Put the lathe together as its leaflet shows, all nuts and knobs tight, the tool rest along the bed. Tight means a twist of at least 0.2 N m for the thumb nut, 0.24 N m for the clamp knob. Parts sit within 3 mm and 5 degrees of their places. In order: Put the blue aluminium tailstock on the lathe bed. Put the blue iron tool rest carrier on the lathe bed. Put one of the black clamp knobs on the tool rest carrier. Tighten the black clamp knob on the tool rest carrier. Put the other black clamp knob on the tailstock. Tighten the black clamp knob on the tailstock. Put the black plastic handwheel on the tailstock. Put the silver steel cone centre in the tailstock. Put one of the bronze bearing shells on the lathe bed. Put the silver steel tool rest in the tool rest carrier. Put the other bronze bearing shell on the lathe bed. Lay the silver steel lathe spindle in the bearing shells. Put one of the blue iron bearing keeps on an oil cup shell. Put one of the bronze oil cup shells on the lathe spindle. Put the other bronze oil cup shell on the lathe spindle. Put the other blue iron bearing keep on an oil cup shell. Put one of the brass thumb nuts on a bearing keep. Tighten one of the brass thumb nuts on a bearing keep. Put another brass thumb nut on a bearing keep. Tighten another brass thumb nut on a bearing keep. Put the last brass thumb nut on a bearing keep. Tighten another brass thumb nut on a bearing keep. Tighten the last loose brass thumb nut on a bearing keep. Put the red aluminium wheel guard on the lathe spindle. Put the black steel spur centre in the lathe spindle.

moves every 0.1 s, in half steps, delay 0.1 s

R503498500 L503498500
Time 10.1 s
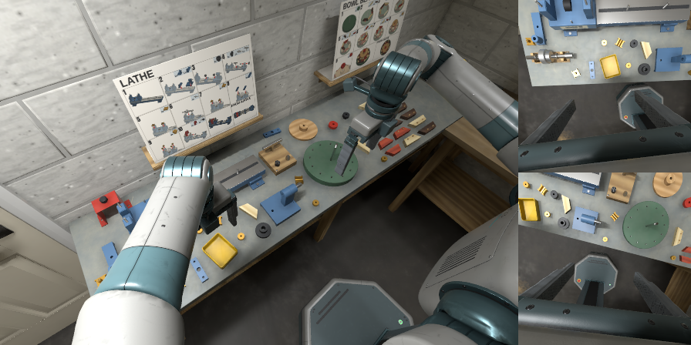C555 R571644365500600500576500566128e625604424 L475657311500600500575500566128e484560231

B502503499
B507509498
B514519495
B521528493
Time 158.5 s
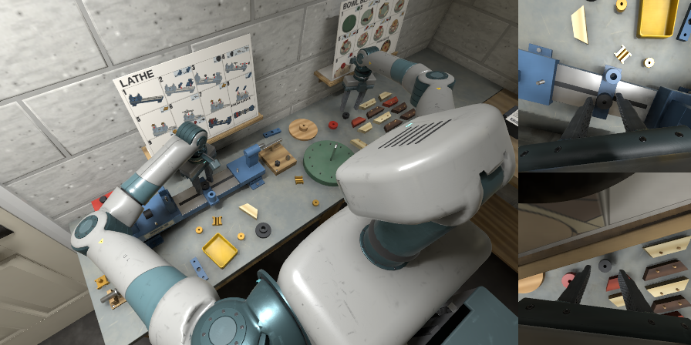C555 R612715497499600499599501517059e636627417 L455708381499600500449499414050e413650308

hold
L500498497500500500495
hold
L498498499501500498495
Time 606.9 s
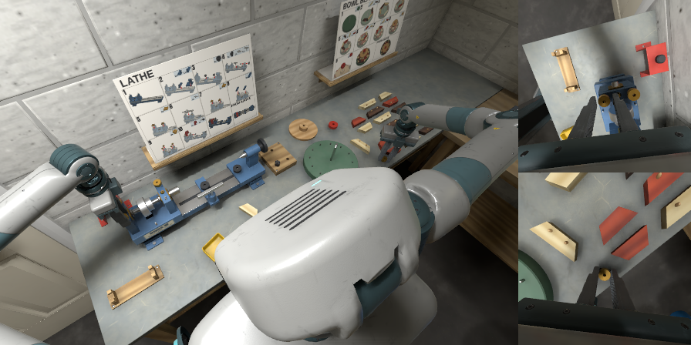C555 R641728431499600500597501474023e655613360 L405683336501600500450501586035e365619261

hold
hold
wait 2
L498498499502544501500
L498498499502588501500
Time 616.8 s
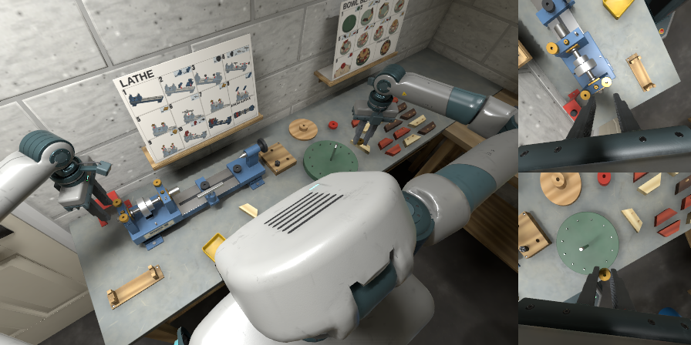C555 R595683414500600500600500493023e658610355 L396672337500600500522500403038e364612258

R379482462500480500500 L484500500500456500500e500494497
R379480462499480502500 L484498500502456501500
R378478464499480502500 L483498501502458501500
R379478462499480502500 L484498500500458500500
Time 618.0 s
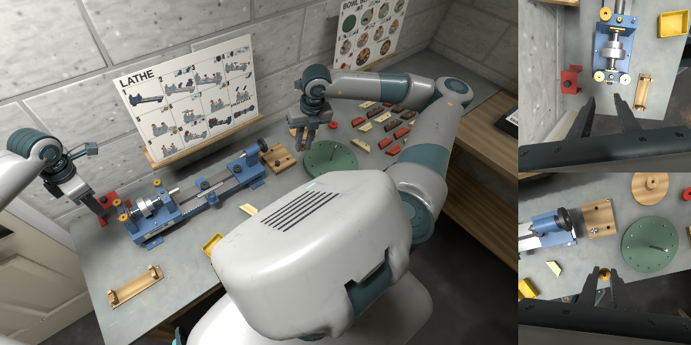C555 R542675400501600500597500523023e626613389 L389673339500600500577500436040e364612257

hold
L500498497
hold
hold
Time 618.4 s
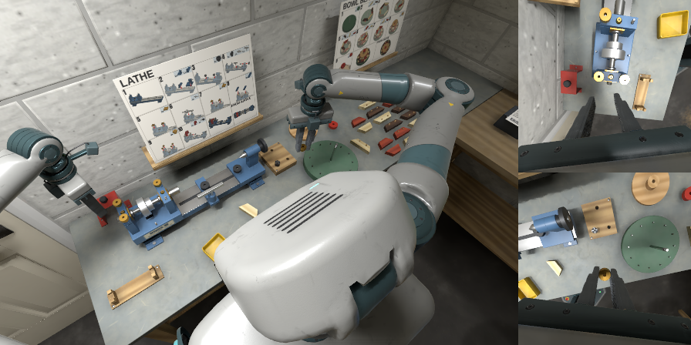C555 R542675400500600500597500523023e626613389 L389672339500600500577500436040e364611257

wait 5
R501498498
hold
hold
R465490488500494500500 L494498500503486500500
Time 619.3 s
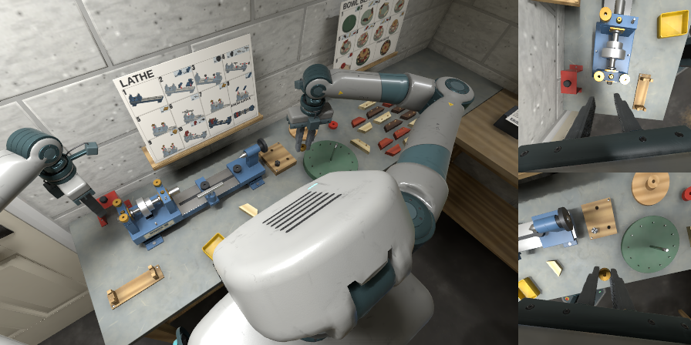C555 R542675400500600500597500523023e626613389 L389672339500600500577500436040e364611257

R429484478500486500500 L488500505506472500500
R395480468501482498500 L482500511506462500500
R382482462501478498500 L477502515507458498500e499498502
R379486457500472500500 L479502516507458498500
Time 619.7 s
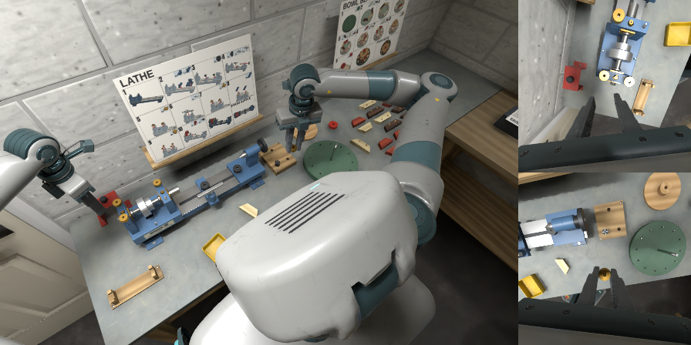C555 R531673397501600500596500529023e618613394 L387673340500600502585501448040e364612257

R380490452500462503500 L481500516507456498500
R383494449500456503500 L484502515507456501500
R383496449500454503500 L486502517507456501500
R383496449500454500500e363498530 L484504518507458501500
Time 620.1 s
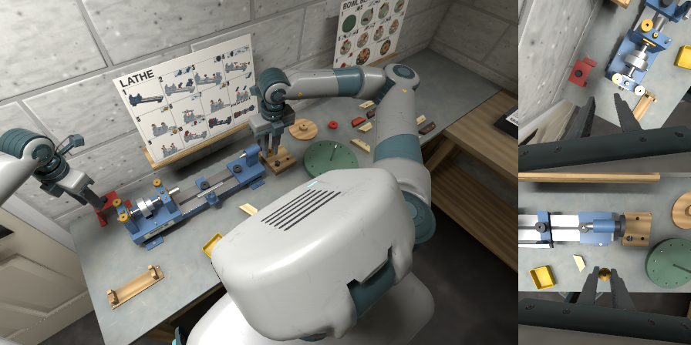C555 R511671389500600500587500549023e597613403 L384673343500600506596502471040e363612256

R381496451500452500500 L484504518506458500500
R384496451500452500500 L483504520507458498500e502502510
R385496449500452503500 L483504520507458498504
R388496449500454503500 L483504520507458498500
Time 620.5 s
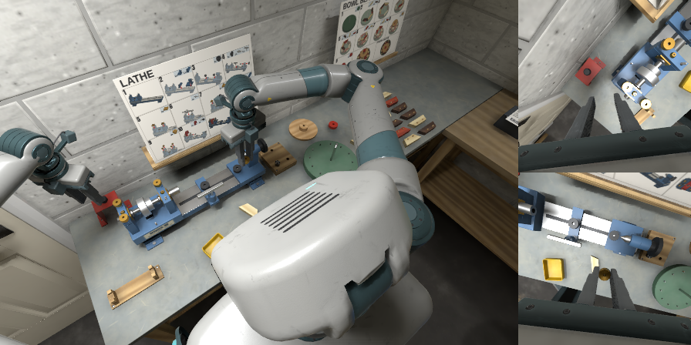C555 R492671382501600500571499570023e574612407 L381674346498600509600502495040e364613257

R388498449500454503500 L486504520506458500497
R384498451500454500500 L486506520506458500500
R381498451500452500500 L489508519507458501500
R381498451502452501500 L487510518507458501500
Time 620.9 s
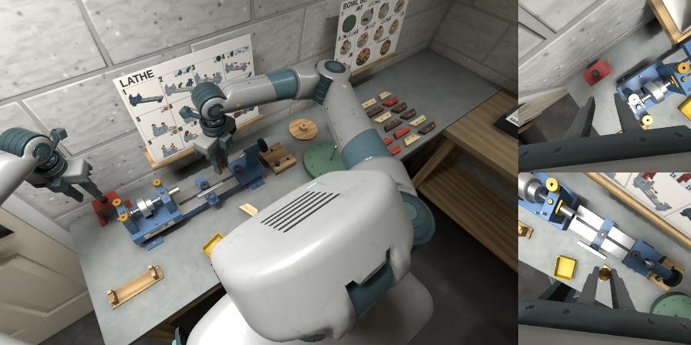C555 R473671374501600500550500587023e553613406 L378675350497599511598501519041e364613258

R384498451500452503500 L488512516507458501500
R387498450500452503500 L485522524507458501500
R389498452500454503500 L481536531507460501500
R390500447500456503500 L479560540509464502500
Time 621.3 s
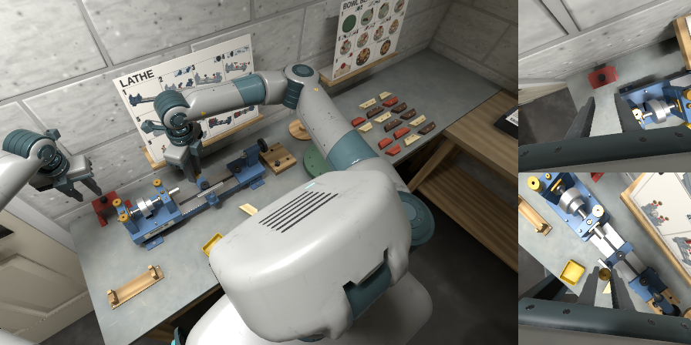C555 R453671366501600500524500597023e532613402 L375678353493599514591500542041e364615260

R392502444500458503500 L480580541507468504500e512540532
R405512445502466501500e403500451 L486586535506476505500
R424524453502474501500 L489580528506484505500
R454534471500484503500 L496562517
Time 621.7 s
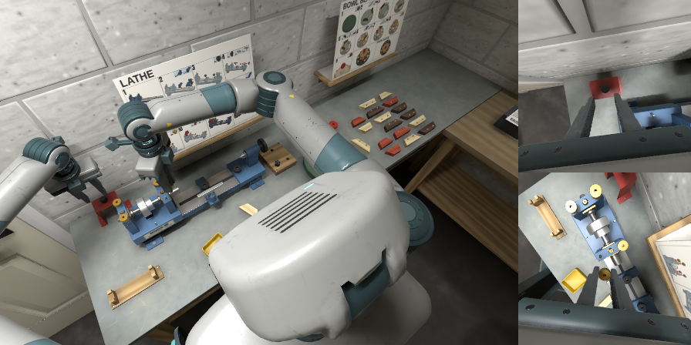C555 R435673357501600500502500600023e514613393 L372691360489598516582500557041e366621264

R480536486 L498544511
R498526496 L500524506502498501500
hold
R503504500500500500500
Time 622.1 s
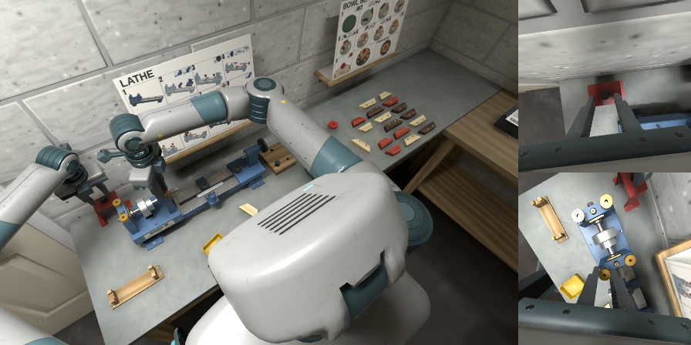C555 R431678355500600500497500600023e508615390 L371699362488598517580500559041e367626266

hold
hold
hold
hold
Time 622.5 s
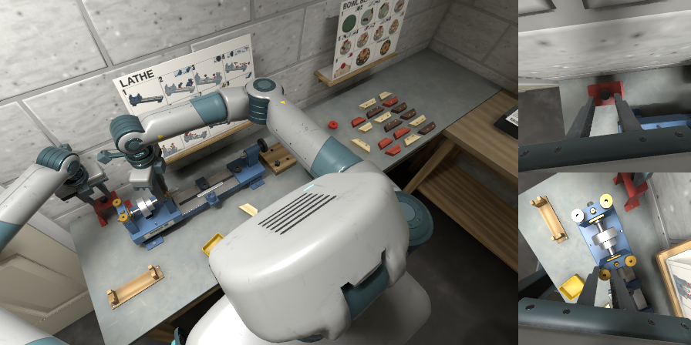C555 R431678354500600500497500600023e508616390 L371699362488598517580500560041e367626266

R506496500
R507496501 L506496502
L506496502
L506496502
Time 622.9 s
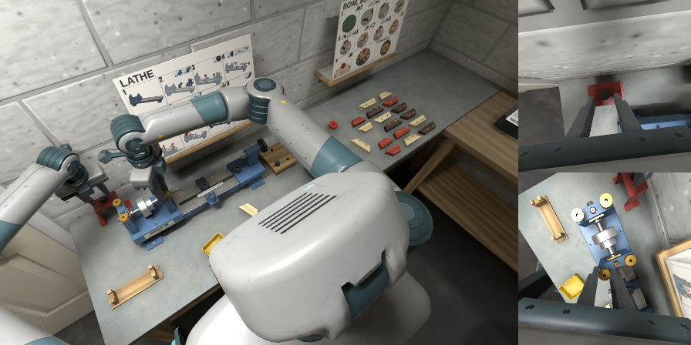C555 R431678355500600500497500600023e508615390 L371699362488598517580500560041e367626266

R504498501
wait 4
L503498500
R501500498 L503500500
R501504498 L503504500
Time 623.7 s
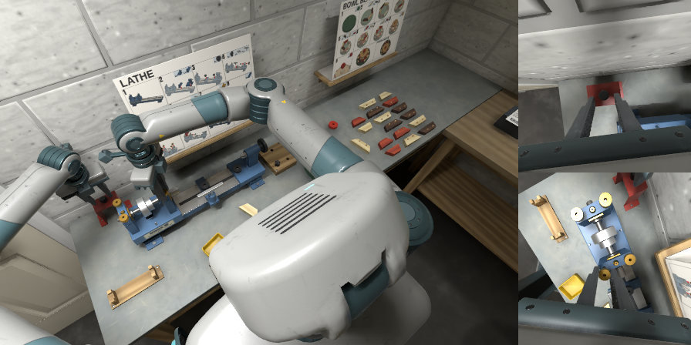C555 R431678355500600500497500600023e508615390 L371699362488598517580500560041e367626267

R503506500 L503506500
R503506500 L502506501
R504504501 L502506501
R504504498 L502506501
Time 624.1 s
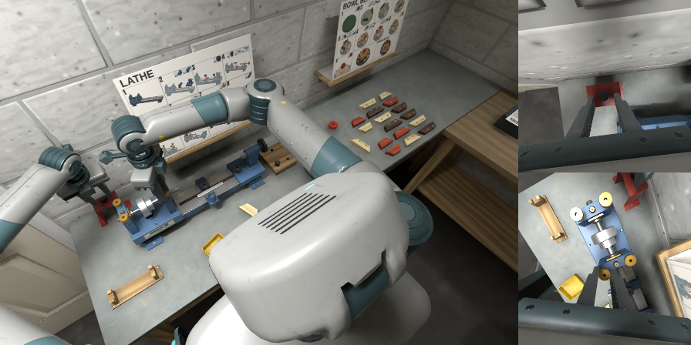C555 R431679355500600500497500600023e508616390 L371700363488598517580500560041e367626267

R504504498 L502506501
R503506500 L502506501
R503506500 L502508501500500500503
R503506500 L502508501
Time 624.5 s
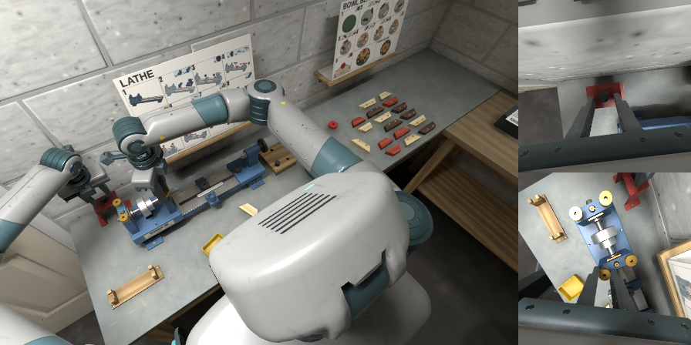C555 R431680355500600500497500600023e508617390 L371701363488598517580500560041e368627267

R503504500 L502508501500500500496
R503504500 L502508501
R503504500 L502508501
R504504498 L501508498
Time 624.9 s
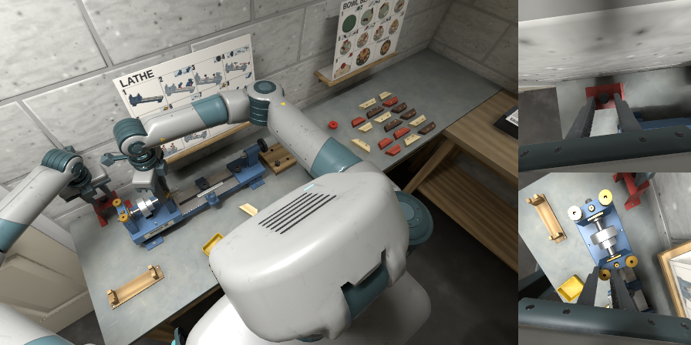C555 R431682355500600500497500600023e508617390 L371703363488598517580500560040e368628268

R504504498 L500506500
R506504500 L500506500
L502504501
R504502501 L503504500
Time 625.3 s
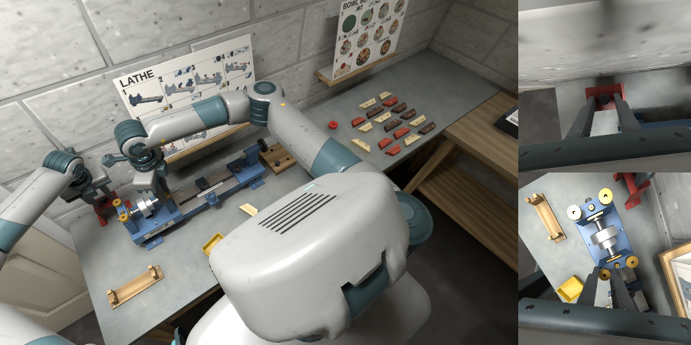C555 R431683355500600500497500600023e509618390 L370705363488598517580500560040e368629268

hold
hold
hold
R503500500500546500500
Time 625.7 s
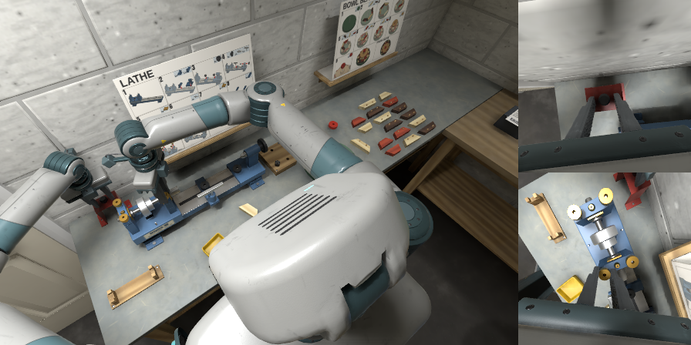C555 R431683355500600500496500600023e509618390 L370706363488598517580500560040e368630268

R503502500500590500500
R503502500500626500500
R503502500500638500500
R503502500500642500500
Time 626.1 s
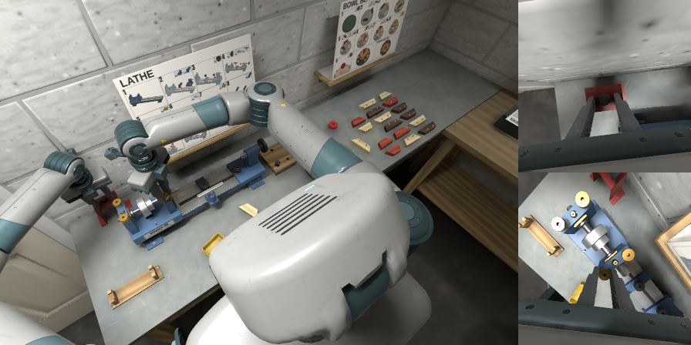C555 R431683355500600500534500594023e509619390 L370706364488598517580500560040e368630268

R503502500500644500500
R503502500500644500500
R503502500500644500500
R503502500500644500500
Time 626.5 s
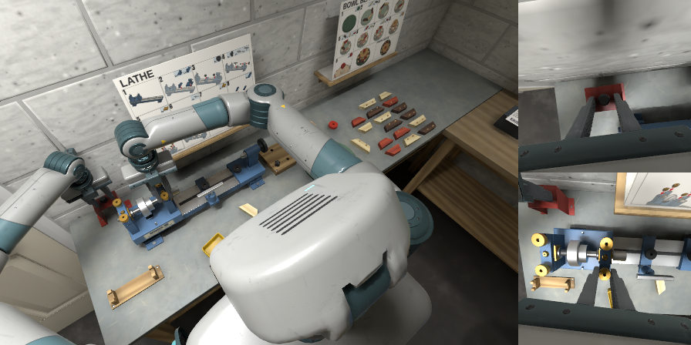C555 R431683355500600500591500541023e509620390 L370706364488598517580500560040e368630268

R501502498500644500500
R501502498500644500500
R501502498500644500500
R501502498502644501500e498522496
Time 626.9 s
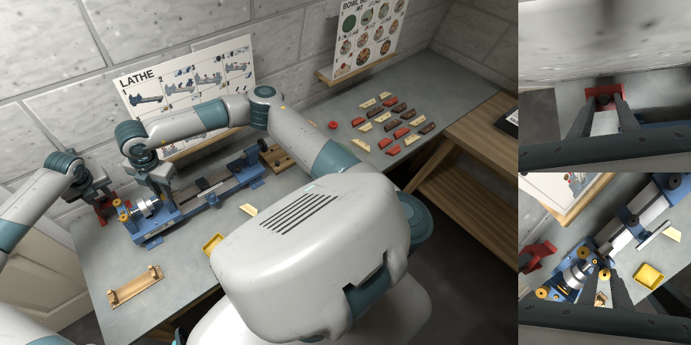C555 R431683355500600500592500462023e508621390 L370706364488598517580500560040e368630268

R501502498502644501500
R501502498502644501500
R503500500500642500500
R503500500500642500500
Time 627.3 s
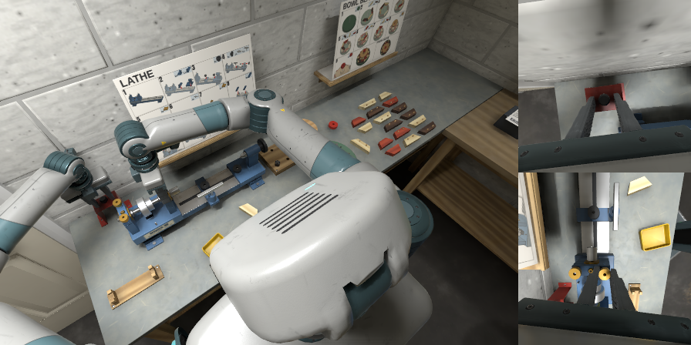C555 R431683355500600500536500407023e508624389 L370706364488598517580500560040e368629268

R503500500500644500500
R503500500502644501500
R501500498502644501500
R501500498500644500500
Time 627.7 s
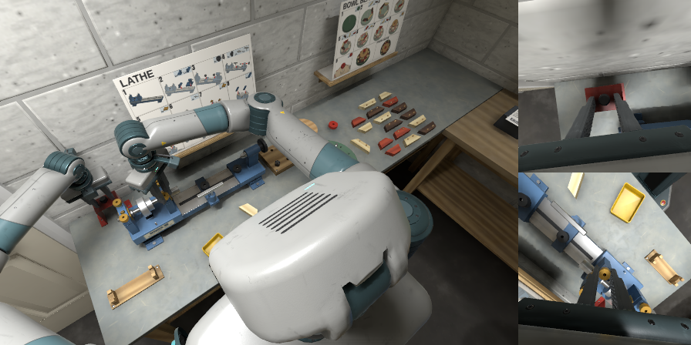C555 R431683355500600500457500410022e508626389 L370706364488598517580500560040e368629268

R501500498500644500500
R501500498500644500500
R501500498502642501500
R501500498502642501500e497530492
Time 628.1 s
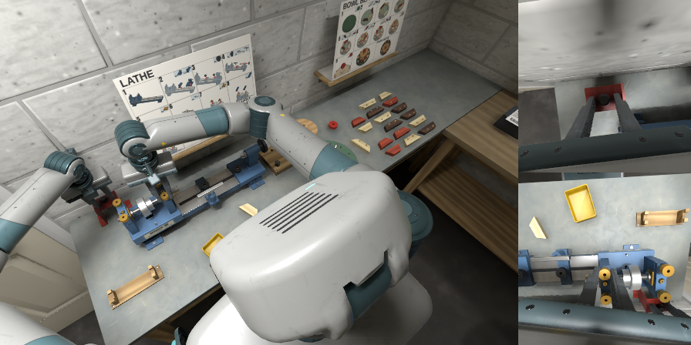C555 R431683355500600500405500469022e508629388 L370706364488598517580500560040e368629268

R501500498500636500500
R501500498500598500500
R501500498500556500500
hold
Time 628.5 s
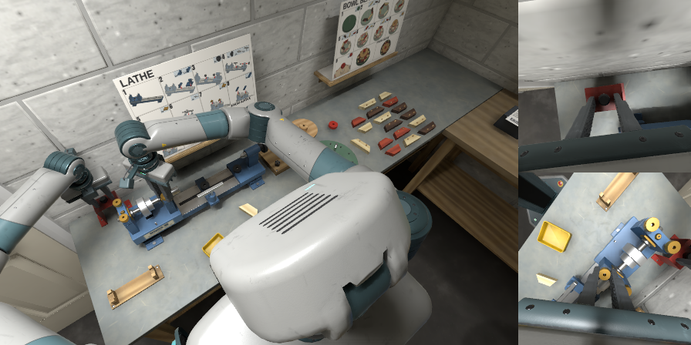C555 R431683355500600500409500542022e508633387 L370706364488598517580500560040e368629268

hold
hold
hold
R503498500
hold
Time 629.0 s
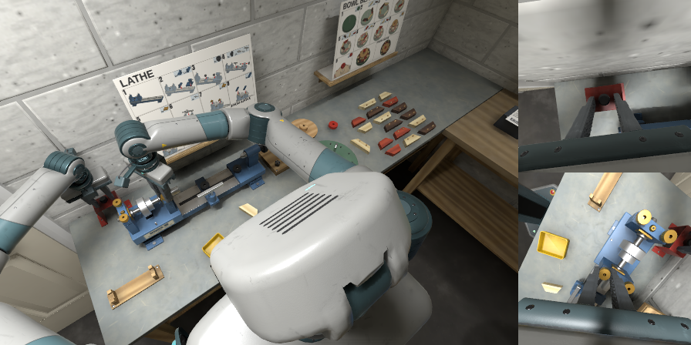C555 R431683355500600500414500550022e508633387 L370706364488598517580500560040e368629268

hold
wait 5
R503498500500500500514
R503498500500500500513
hold
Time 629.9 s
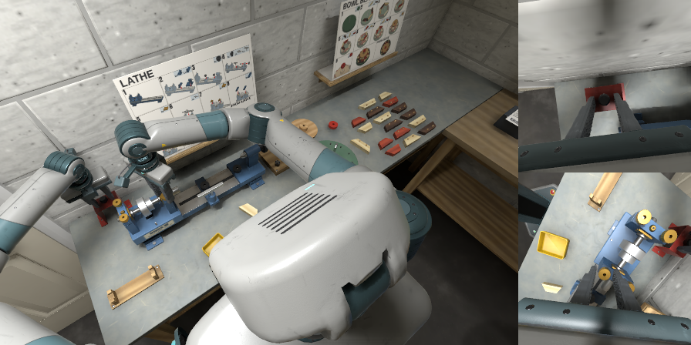C555 R431683355501600500414501550036e508633387 L370706364488598517580500560040e368629268

hold
R504498498500490500500e500490503
R503498497500452503500e502466510
R503500500500410503500
R503498500499378502500
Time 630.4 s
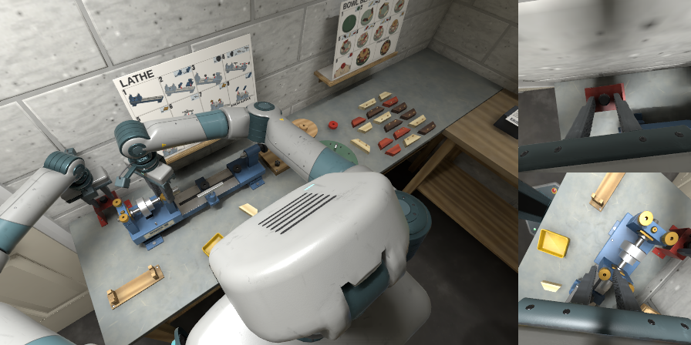C555 R431683355501600500410501544035e508632388 L370706364488598517580500560040e368630268

R503500500500366500500
R503498500500362500500
R501498498500362500500
R503496500500362500500
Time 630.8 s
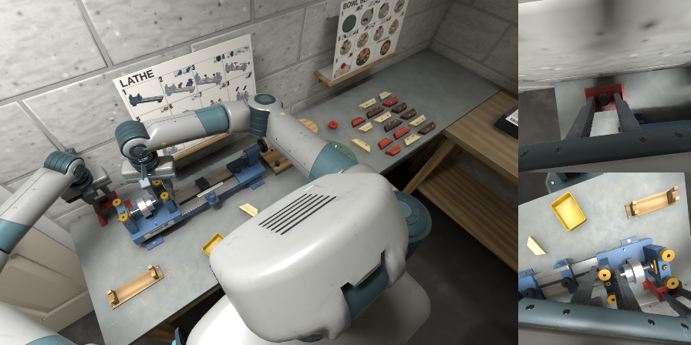C555 R431683355500600500403500474035e508627389 L370706364488598517580500560040e368630268

R503498500500362500500
R503498500500362500500
R503498500500362500500
R503498500500362500500
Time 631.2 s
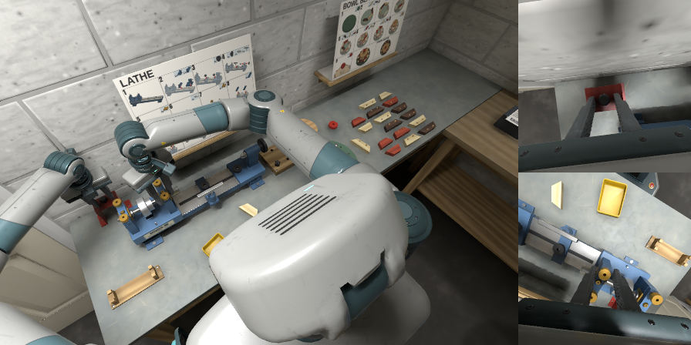C555 R431683355500600500450500413035e508624389 L370706364488598517580500560040e368630268

R503498500500362500500
R504498498499360502500
R504498498499360502500
R504498498500362500500
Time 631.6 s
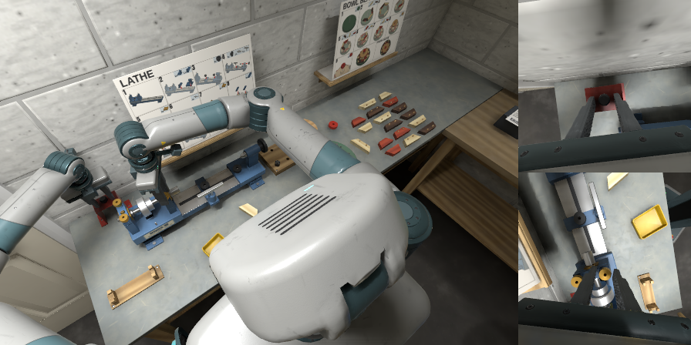C555 R431683355500600501526501404035e508622390 L370706364488598517580500560040e368630268

R503498497500362500500
R501498498500362500500
R501496498500362500500
R503496500500362500500
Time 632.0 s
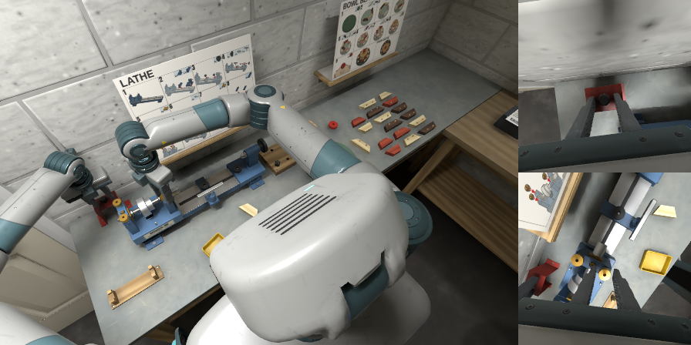C555 R431683355500600500587500451035e509620390 L370706364488598517580500560040e368630268

R504496501500362500500
R504498501500362500500
R503500500500362500500
R504500498500360500500
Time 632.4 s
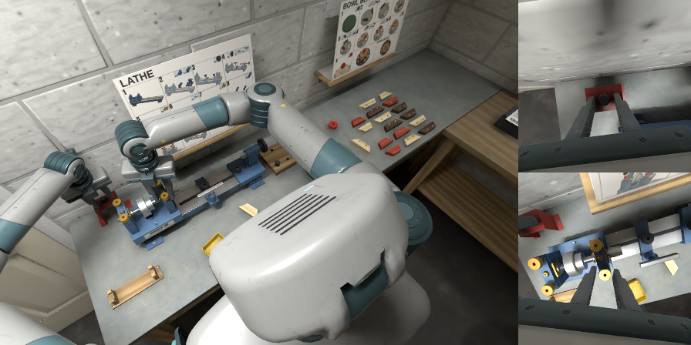C555 R431683355500600500596500527035e509619390 L370706364488598517580500560040e368630268

R503500497500360500500
R504498498500360500500
R503498500500368500500
R503498500502394501500
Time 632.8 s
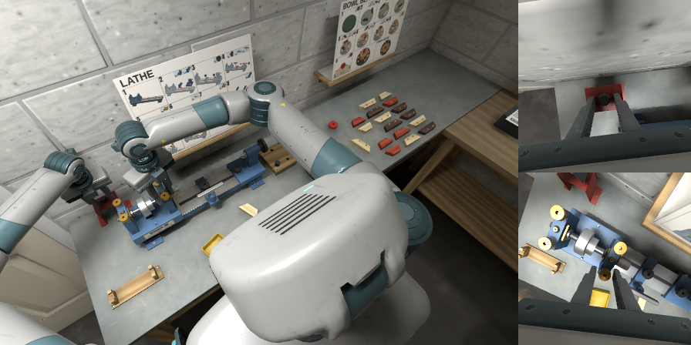C555 R431683355500600500548500588035e509618390 L370706364488598517580500560040e368630268

R503498500502424501500
R503498500502458501500
R504498501500480500500
hold
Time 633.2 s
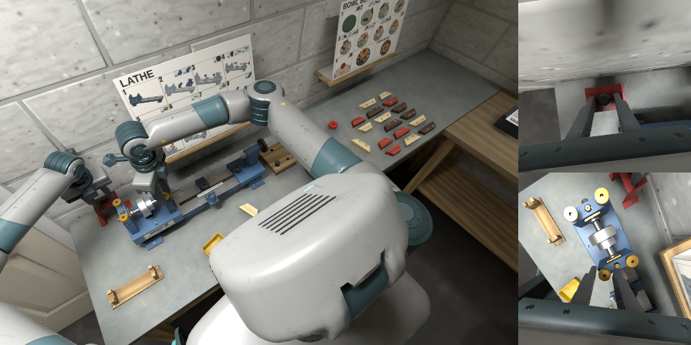C555 R431683355500600500499500600035e509617390 L370706364488598517580500560040e368630268

R503498500500498500465
hold
hold
hold
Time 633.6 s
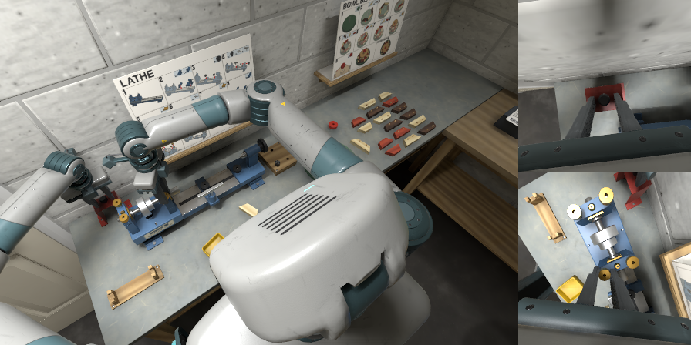C555 R431683355500600500496500600024e509617390 L370706364488598517580500560040e368630268

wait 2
R503498500500546500500
R503498500500590500500
R503498500500628500500
R503498500500638500500
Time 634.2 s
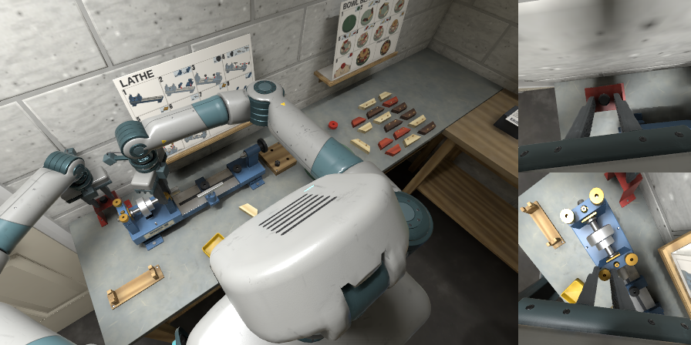C555 R431683355500600500516500599024e509618390 L370706364488598517580500560040e368630268

R503498500500642500500
R503498500500642500500
R503498500500642500500
R503498500500642500500
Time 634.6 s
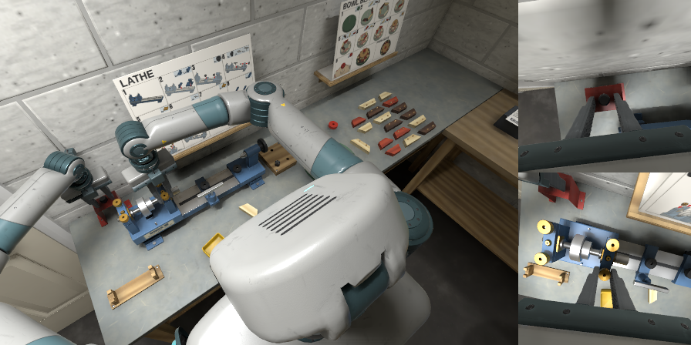C555 R431683355500600500582500558024e509618390 L370706364488598517580500560040e368630268

R503498500500642500500
R503498500500642500500
R503498500500642500500
R503500500500642500500
